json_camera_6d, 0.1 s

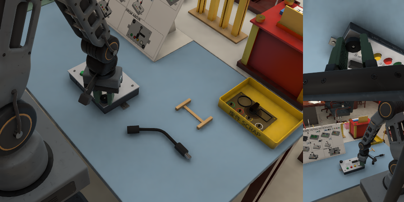R -134 -12 975, -5 66 75, -98 -16 8, 25. Base. Camera 787, 4 -66 -75
{"arm": {"position": [-0.134, -0.012, 0.975], "rotation": [-0.167, 0.737, -0.655, -0.985, -0.156, 0.076], "gripper": 0.025}, "base": [0.000, 0.000, 0.000]}

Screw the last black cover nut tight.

{"arm": {"position": [-0.133, -0.013, 0.975], "rotation": [-0.167, 0.740, -0.652, -0.985, -0.151, 0.081], "gripper": 0.040}, "base": [0.000, 0.000, 0.000]}
